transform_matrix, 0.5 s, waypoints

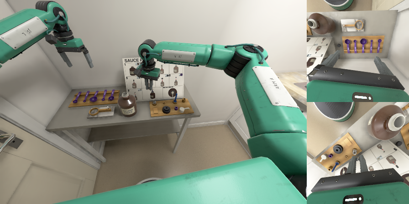R 611 -75 175, 0 0 -100, 50 87 0, 13. L 720 277 293, 0 0 -100, 26 97 0, 110. Camera 136 -14 548, 68 -12 -72, -18 -98 0
right matrix: -0.867 0.498 0.002 0.611 0.498 0.867 -0.002 -0.075 -0.002 -0.001 -1.000 0.175; gripper: 0.013
left matrix: -0.966 0.259 -0.001 0.720 0.259 0.966 -0.002 0.277 0.000 -0.002 -1.000 0.293; gripper: 0.110

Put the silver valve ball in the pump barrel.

right matrix: -0.867 0.498 0.001 0.602 0.498 0.867 0.000 0.020 -0.001 0.001 -1.000 0.197; gripper: 0.010
left matrix: -0.966 0.259 -0.001 0.720 0.259 0.966 -0.002 0.278 0.000 -0.002 -1.000 0.293
